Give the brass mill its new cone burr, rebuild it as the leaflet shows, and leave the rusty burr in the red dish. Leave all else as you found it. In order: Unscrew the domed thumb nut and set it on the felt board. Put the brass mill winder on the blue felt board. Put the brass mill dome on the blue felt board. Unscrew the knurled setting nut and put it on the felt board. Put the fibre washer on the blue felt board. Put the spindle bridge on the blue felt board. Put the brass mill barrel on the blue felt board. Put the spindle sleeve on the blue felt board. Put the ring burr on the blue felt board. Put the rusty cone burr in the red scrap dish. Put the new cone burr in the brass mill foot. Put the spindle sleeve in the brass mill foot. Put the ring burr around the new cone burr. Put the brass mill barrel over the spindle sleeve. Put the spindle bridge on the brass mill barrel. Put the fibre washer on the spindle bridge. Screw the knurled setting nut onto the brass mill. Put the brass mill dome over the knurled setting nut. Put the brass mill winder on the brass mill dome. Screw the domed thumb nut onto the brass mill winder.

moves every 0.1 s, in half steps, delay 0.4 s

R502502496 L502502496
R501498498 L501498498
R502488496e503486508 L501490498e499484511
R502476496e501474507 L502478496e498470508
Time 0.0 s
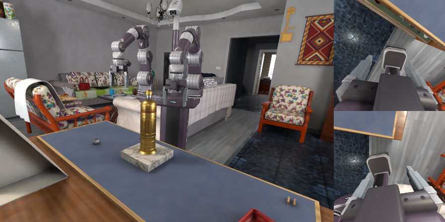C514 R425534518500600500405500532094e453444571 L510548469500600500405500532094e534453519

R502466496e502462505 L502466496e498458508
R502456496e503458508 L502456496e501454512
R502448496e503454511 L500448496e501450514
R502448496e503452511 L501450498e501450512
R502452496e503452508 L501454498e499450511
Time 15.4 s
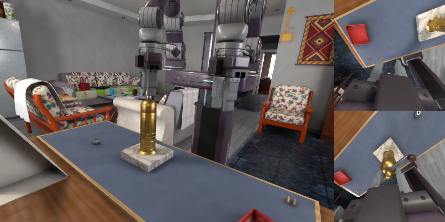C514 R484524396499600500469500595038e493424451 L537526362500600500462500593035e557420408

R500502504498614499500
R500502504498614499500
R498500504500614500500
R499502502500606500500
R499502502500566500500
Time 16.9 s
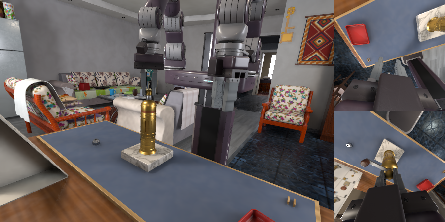C514 R484524396500600500600500504024e493424451 L537526362500600500462500593035e557420408

R501500503500384500500
R503500504498384499500
R503500504498384499500
R503500504500384500500
R504500505500384500500
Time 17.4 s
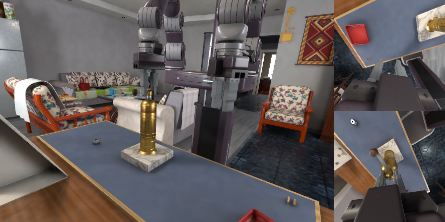C514 R484524396500600500579500561024e493424451 L536526362500600500462500593035e557420408

R504500505500386500500
R503500506501384498500
R503500506501384498500
R503500506501384498500
R503500508501384498500
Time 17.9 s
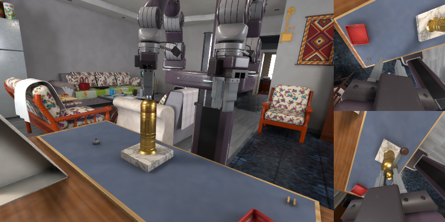C514 R484524396499600500489500599024e493424451 L537526362500600500462500593035e558420408

R503500508501386498500
R503500508503384499500
R502500510502384501500
R502500510502384501500
R500500509502384501500
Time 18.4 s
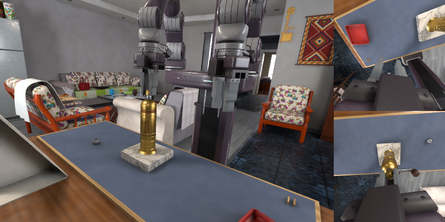C514 R484524395500600499405500532024e493424452 L537526361500600500462500593035e558420408

R500500509502384501500
R500500509502384501500
R498500508502384501500 L498500504
R498500508500384500500
R498500508500384500500
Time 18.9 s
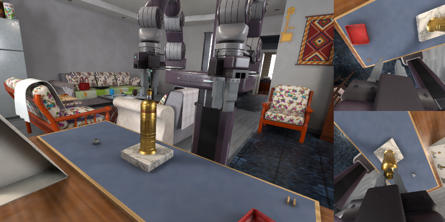C514 R484524395500600500424500435024e493424452 L537526362500600500462500593035e558420408

R496500507500384500500
R497500505500384500500
R497500505500384500500
R497500505500384500500
R497500505500392500500
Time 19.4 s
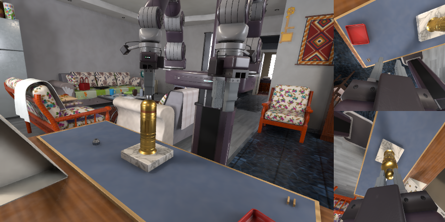C514 R485524396500600500506500400024e493424452 L537526362500600500462500593035e558420408

R498500504500430500500
R498500504
hold
hold
R498500504499502502514
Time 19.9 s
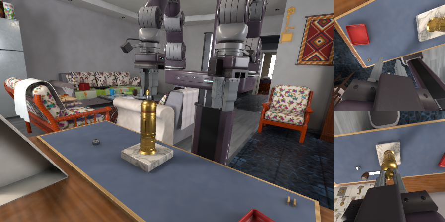C514 R484524396500600500586500450024e493424452 L537526362500600500462500593035e557420408

R498500504499512502500
R500502504500550500500
R500502504501590498500
R500502504500610500500
R498502504500612500500
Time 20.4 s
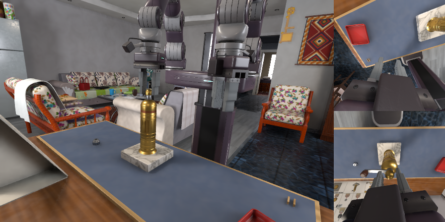C514 R484524396500600500587500451038e493424452 L537526362500600500462500593035e557420408

R500502504500614500500
R500502504500614500500
R498500504500612500500
R498500504500614500500
R500502504500614500500
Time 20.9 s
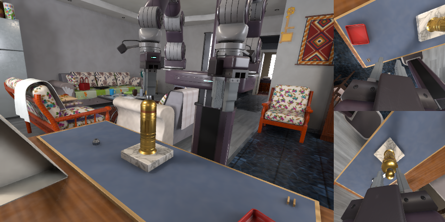C514 R484524396500600500524500403038e493424452 L537526362500600500462500593035e557420407

R500502504500612500500
R500500504500612500500
R498500504500614500500
R498502504500614500500
R498502504498614499500
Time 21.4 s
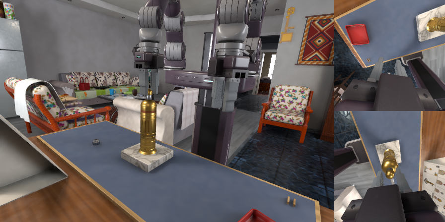C514 R484524396500600500423500436038e494424452 L537526362500600500462500593035e557420407

R499502502498614499500
R499502502500614500500
R498502504500614500500
R500500504500614500500
R500500504498614499500
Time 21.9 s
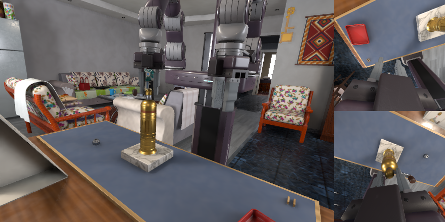C514 R484524396500600500406500533038e493424452 L537526362500600500462500593035e557420407

R499502502498614499500
R498502504500614500500
R498502504500612500500
R500502504500612500500
R500500504500612500500
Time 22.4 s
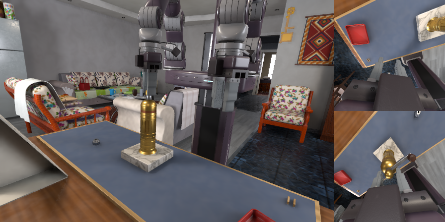C514 R484524396500600500480500598038e493425452 L537526362500600500462500593035e557420407

R500500504500614500500
R498500504499614502500
R498500504499612502500
R498500504500606500500
R498502504498568499500
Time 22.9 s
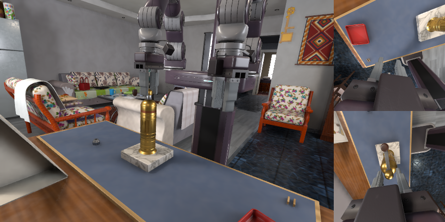C514 R484524396500600501573499568038e493425452 L537526362500600500462500593035e557420407

R498502504500526500500
R500502504500504500500
R500502504500500500477
hold
hold
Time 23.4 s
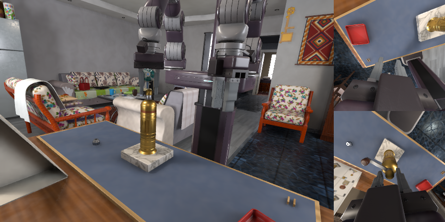C514 R484524396500600500600500504038e493425452 L537526362500600500462500593035e557420407

hold
R498500504500492500500
R498500504500454500500
R498500504500412500500
R500500504500390500500
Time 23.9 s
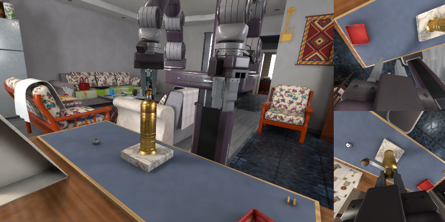C514 R484524396500600500600500504024e493425452 L537526362500600500462500593035e557420408

R500500504500386500500
R500500504500386500500
R502500505500386500500
R502500505500386500500
R502500505500386500500
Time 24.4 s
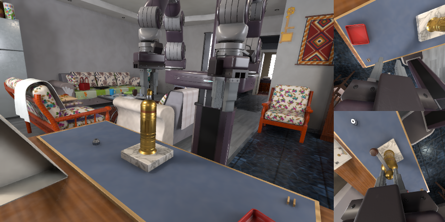C514 R484524396500600500572500569024e493425452 L536526362500600500462500593035e557420408

R503502506501386498500
R503502506501386498500
R503502508501386498500
R503502508501384498500
R503502508501386498500
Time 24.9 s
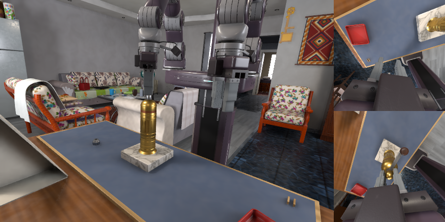C514 R484524396499600500488500599024e493425452 L537526361500600500462500593035e558420408

R502502510501386498500
R502502510501386498500
R502502510502386501500
R502502510502388501500
R500502509502386501500
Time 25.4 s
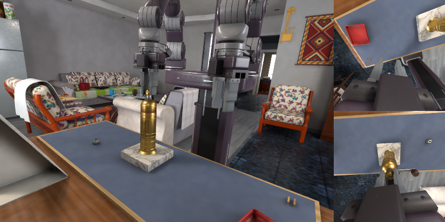C514 R484524395500600499409500541024e493425452 L537526361500600500462500593035e558420408

R500502509502386501500
R498502508502386501500
R498502508502386501500
R498502508500386500500
R498502508500388500500
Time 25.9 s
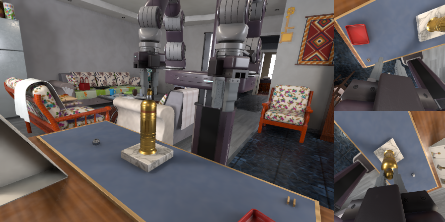C514 R484524395500600499418500443024e494425452 L537526362500600500462500593035e558420408

R496502507500386500500
R497502505500386500500
R497502505500386500500
R497502505500386500500
R497502505500394500500
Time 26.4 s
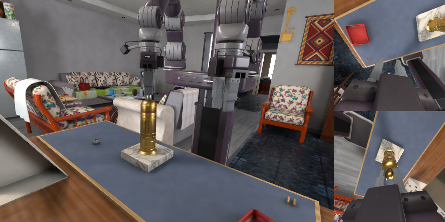C514 R485524396500600500506500400024e493425452 L537526362500600500462500593035e558420408

R498502504500432500500
R498502504500472500500
hold
hold
R498502504499504502515
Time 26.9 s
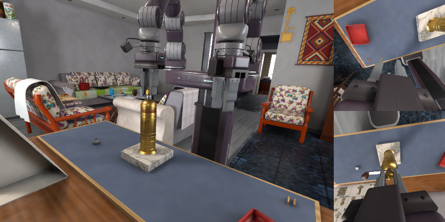C514 R484524396500600500588500452024e493425452 L537526362500600500462500593035e557420408

R498502504499514502514
R498500504500550500500
R498500504500588500500
R498500504500610500500
R500502504500614500500
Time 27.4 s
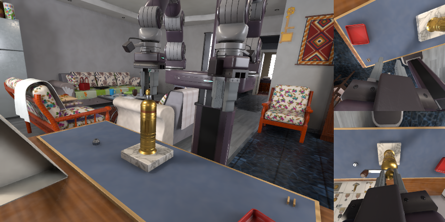C514 R484524396500600500588500452037e493425452 L537526362500600500462500593035e557420407

R500502504500614500500
R500502504500614500500
R498502504500614500500
R498502504500614500500
R498502504500614500500
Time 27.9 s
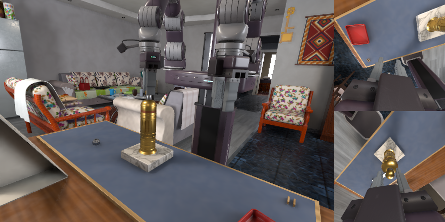C514 R484524396500600500514500401038e493425452 L537526362500600500462500593035e557420407

R500500504500614500500
R500500504500614500500
R500502504500612500500
R498502504500614500500
R499502502500614500500
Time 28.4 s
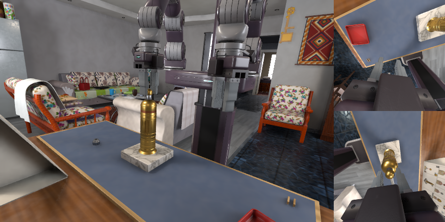C514 R484524396500600500429500429038e493425452 L537526362500600500462500593035e557420407

R499502502500614500500e509500487 Le508506489
R500500504498612499500
R500502504498614499500
R500502504500614500500
R498502504500614500500
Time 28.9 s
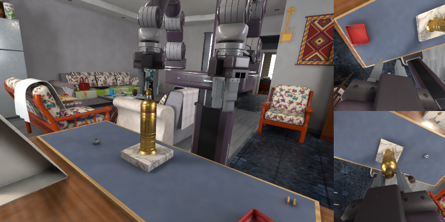C514 R484524396500600500406500533038e493425452 L537526362500600500462500593035e557420408

R499500502500614500500
R499500502500614500500
R501500503500614500500
R500502504499614502500
R500502504499614502500
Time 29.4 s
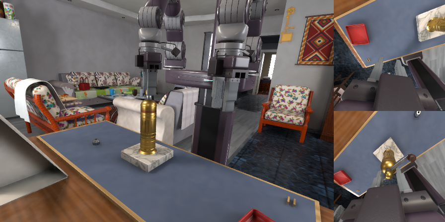C514 R484524396500600500469500595038e493424452 L537526362500600500462500593035e557420408

R500500504498612499500
R498500504498612499500
R498502504500614500500
R498502504500606500500
R500502504500568500500
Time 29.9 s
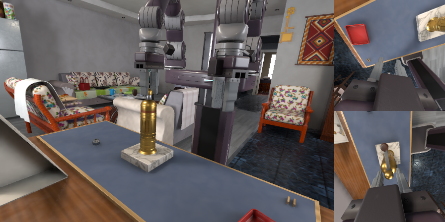C514 R485524396500600500566500575038e494424452 L537526362500600500462500593035e557420408

hold
hold
R498500504500500500477
hold
hold
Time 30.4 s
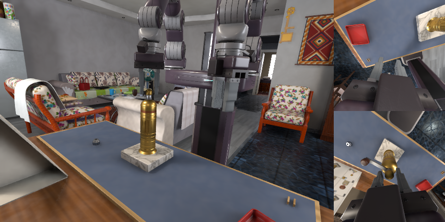C514 R484524396500600500600500504038e493424452 L537526362500600500462500593035e557420408

hold
R501500503500492500500
R501500503500454500500
R501500503498412499500
R501500503498388499500
R501500503500386500500
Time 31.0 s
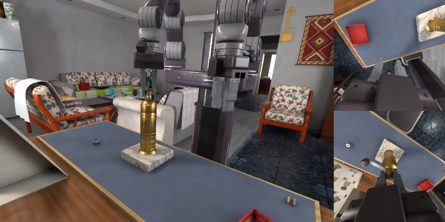C514 R484524396500600500600500504023e493424452 L537526362500600500462500593035e558420408

R501500503500384500500
R503500504498384499500
R503500504498384499500
R502502505500384500500
R503502506500386500500
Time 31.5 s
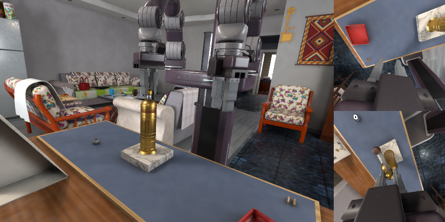C514 R484524396500600500565500576023e493424452 L536526362500600500462500593035e558420408

R503502506501384498500
R503502506501384498500
R503500508501384498500
R503500508501386498500
R503500508501384498500
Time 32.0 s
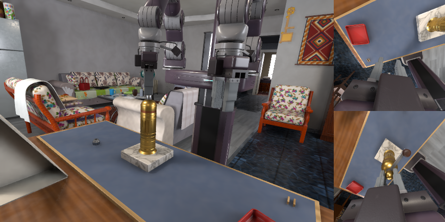C514 R484524396499600500479500598023e493424452 L537526361500600500462500593035e558420408

R502500510500384500500
R502500510500386500500
R502500510502384501500
R499500511502384501500
R499500511502384501500
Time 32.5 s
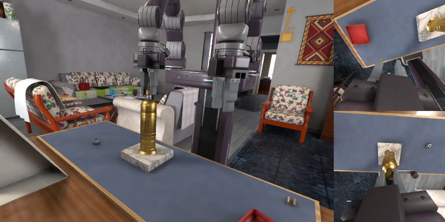C514 R484524395500600500405500532023e493424452 L537526361500600500462500593035e558420408

R499500511502384501500
R499500511502384501500
R498500508502384501500
R498500508502384501500
R498500508500384500500
